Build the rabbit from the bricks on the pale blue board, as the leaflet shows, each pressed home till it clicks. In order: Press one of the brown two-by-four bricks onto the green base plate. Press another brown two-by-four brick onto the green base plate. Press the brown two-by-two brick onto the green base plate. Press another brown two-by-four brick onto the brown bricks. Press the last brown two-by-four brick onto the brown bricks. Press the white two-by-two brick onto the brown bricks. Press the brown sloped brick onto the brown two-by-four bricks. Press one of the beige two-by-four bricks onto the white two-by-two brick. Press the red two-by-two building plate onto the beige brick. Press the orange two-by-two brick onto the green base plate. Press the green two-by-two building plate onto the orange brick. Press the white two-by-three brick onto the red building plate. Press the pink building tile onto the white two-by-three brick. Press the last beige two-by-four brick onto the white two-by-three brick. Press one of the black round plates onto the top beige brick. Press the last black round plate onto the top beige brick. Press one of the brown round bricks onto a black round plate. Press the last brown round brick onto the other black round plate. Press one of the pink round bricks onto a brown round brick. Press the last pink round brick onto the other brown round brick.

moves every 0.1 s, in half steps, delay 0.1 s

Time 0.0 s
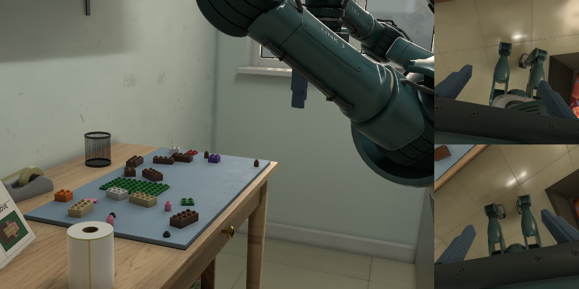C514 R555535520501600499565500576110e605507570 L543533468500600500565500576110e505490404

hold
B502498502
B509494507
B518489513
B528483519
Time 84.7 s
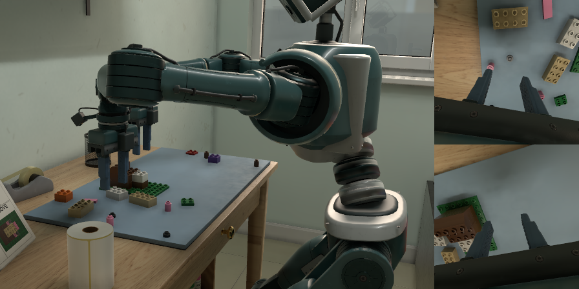C514 R452590599501600500537500593048e515532638 L445590516500600501550499586048e468521444

R545510589 L520512539500502500500
R545510589 L525516545500504500500
R546510587500502500500 L526520548500504500500
R544508586 L523520549500504500500
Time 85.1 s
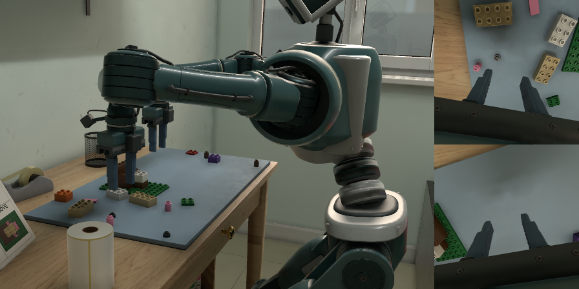C514 R461592618501600500538500593048e528532651 L449592523500600500552499586048e465522450

R541510586 L522518550500504500500
R540510585501502498500 L523520551500504500500
R543512585 L524520550500504500500
R543512585500502500500 L522524546500504500500
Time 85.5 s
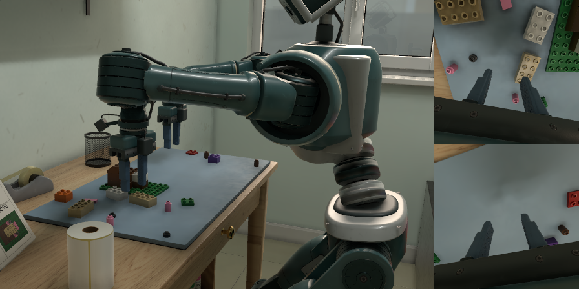C514 R469594634500600500538500592048e542533659 L453596532500600500554500584048e461524461

R541510586 L517534534e491510541
R541508591500502500500 L511544521
R540514588 L505542509
R536522580 L500530503
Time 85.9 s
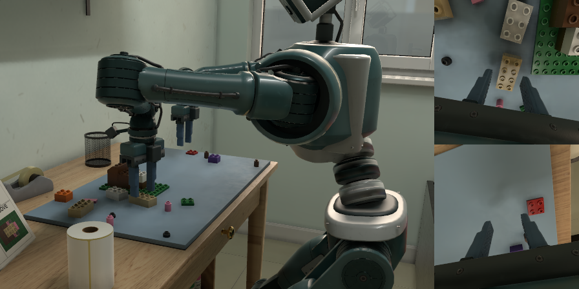C514 R479596655500600500540500592048e554534664 L458604542501600500556500583048e458526469

R523530549502502501500 L500514500502502501500
R508536519 L500504500
R500524503
R500508500
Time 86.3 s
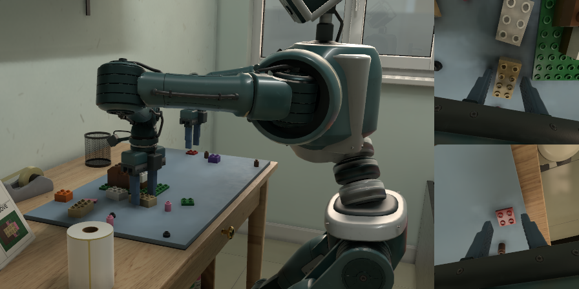C514 R484603667500600500541500591048e559536665 L458608542500600500556500583048e458529470

hold
hold
L500500500500500500460
L500500500500500500460
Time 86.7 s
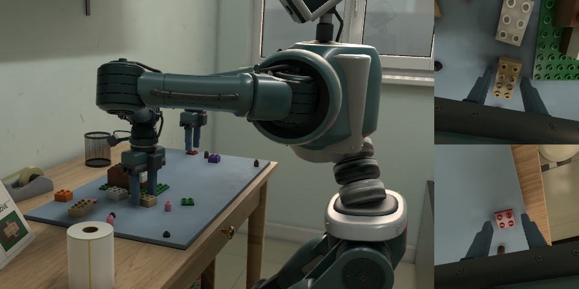C514 R484604667500600500541500591048e559537665 L458608542500600500556500583048e458529470

L500500500500500500460
L500500500500500500464
hold
hold
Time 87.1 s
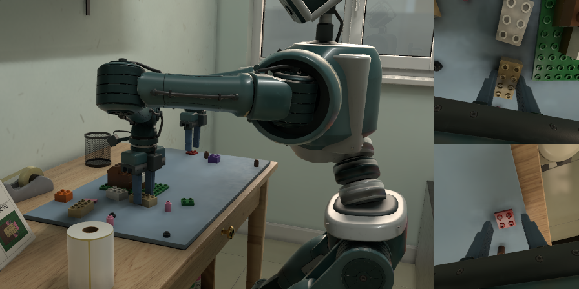C514 R484604667500600500541500591048e559537665 L458608542500600500556500583031e458529470

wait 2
L500482500
L500462503
L498444509500496500500
L495438519500492500500
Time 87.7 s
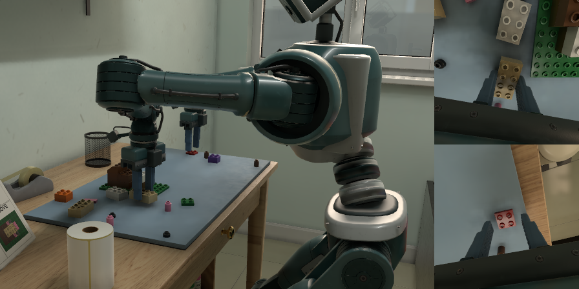C514 R484604667500600500541500591048e559537665 L458604542500600500556500583031e458527469

L489448540500488500500
L483466560498482499500
L480480571498480499500
L479488575500482500500
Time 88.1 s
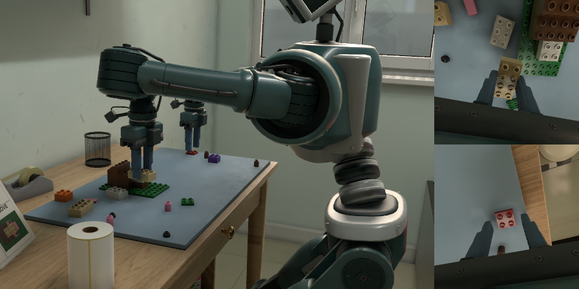C514 R484604667500600500541500591048e559537665 L455593550500600500548500587031e458522476

L478494577500484503500
L477498574502486501500e507500575
L485508552502490501500
L491518524502494501500
